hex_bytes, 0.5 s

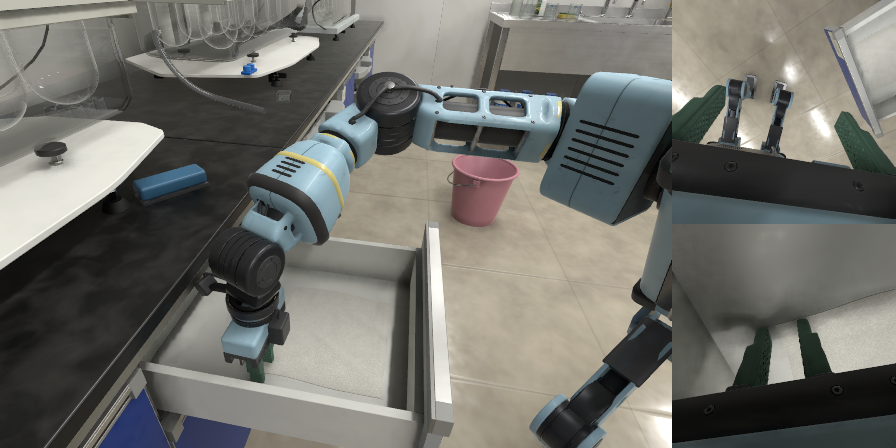R -103 506 361, 0 100 0, 23 0 97, 27. L 252 85 161, 0 100 0, -57 0 82, 110. Camera 1111, 1 55 83, 100 -2 0

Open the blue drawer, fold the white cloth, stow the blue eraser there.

7FF86D7F17F17F67FCF298007FF800800800800000
